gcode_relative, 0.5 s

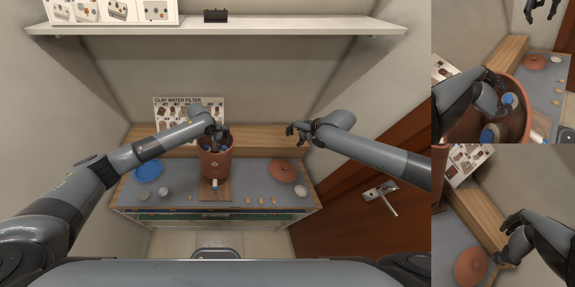R 586 -375 366, 5 -10 -99, 96 27 2, 52, tips 17 12 124, 27 81 125, 6 81 124, -13 41 66. L 570 -37 341, -29 -13 -95, -78 61 16, 18, tips 17 -22 124, 26 -70 125, 6 -44 75, -13 -40 67. Base. Head 0 50. Camera 127 0 876, 64 0 -77, 0 -100 0

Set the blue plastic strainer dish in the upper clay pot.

T1 G91 G1 X0.0 Y0.0 Z0.0 A0.0 B0.0 C0.0 S52.4
T2 G91 G1 X-3.7 Y16.8 Z43.7 A2.3 B-3.9 C1.5 S18.4
